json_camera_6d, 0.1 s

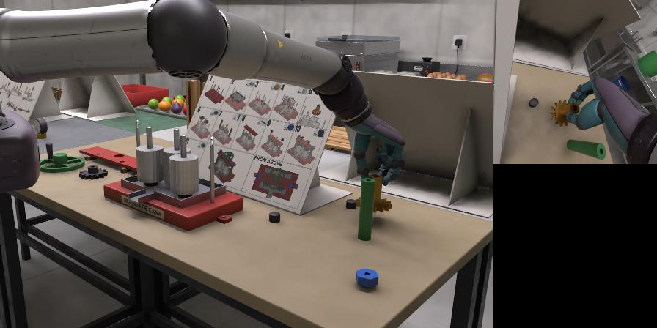R 249 26 999, 0 96 28, 96 -8 26, 18, tips 16 30 124, 24 62 125, 6 64 126, -10 41 59, -21 41 53. Base. Camera 391, 1 -96 -28
{"arm": {"position": [0.249, 0.026, 0.999], "rotation": [-0.270, -0.268, 0.925, 0.963, -0.077, 0.258], "gripper": 0.018, "thumb": [0.016, 0.030, 0.124], "index": [0.024, 0.062, 0.125], "middle": [0.006, 0.064, 0.126], "ring": [-0.010, 0.041, 0.059], "little": [-0.021, 0.041, 0.053]}, "base": [0.000, 0.000, 0.000]}

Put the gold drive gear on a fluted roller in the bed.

{"arm": {"position": [0.193, -0.004, 0.985], "rotation": [-0.381, -0.259, 0.888, 0.925, -0.106, 0.366], "gripper": 0.003, "thumb": [0.017, 0.046, 0.119], "index": [0.023, 0.055, 0.123], "middle": [0.006, 0.055, 0.122], "ring": [-0.010, 0.041, 0.057], "little": [-0.021, 0.042, 0.052]}, "base": [0.000, 0.000, 0.000]}
